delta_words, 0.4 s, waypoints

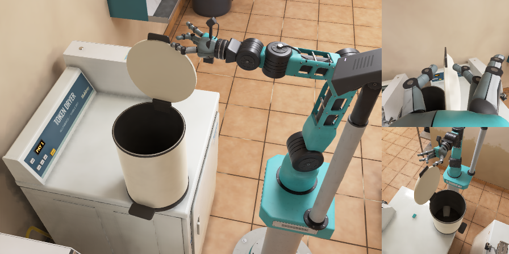R -59 705 995, -95 1 33, 32 9 94, 27, tips 0 -22 121, 19 82 112, 0 20 122, -19 83 112. Camera 1311, -2 74 67, 100 3 0

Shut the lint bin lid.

R left 24 down 1 away 9 tipaway 0 close 5t500501500i500503496m500498500r500503497
